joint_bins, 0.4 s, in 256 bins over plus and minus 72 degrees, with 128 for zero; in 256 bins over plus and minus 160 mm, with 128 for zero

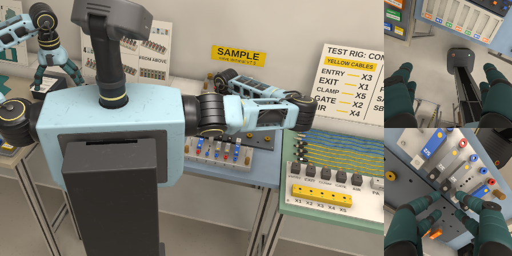R joints 31 81 -47 119 -105 78 100, 390 -342 103, 4 3 -100, -45 90 1, 23, tips 19 -19 131, 19 19 131, -19 19 131, -19 -19 130. L joints 104 60 -78 124 -70 106 -23, 362 203 341, 0 0 -100, 0 -100 0, 112, tips 19 66 131, 19 -66 131, -19 -66 131, -19 66 131. Torso joints 797. Base. Camera -620 -89 992, 75 -11 -66, -11 -99 4

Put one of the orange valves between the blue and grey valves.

143 106 122 106 129 137 48 55 128 127 128 128 129 128 128 128 128 128 127 128 128 128 128 128 128 128 128 255 128 128 128 128 128 128 128 128 128 128 128 128 129 128 128 128
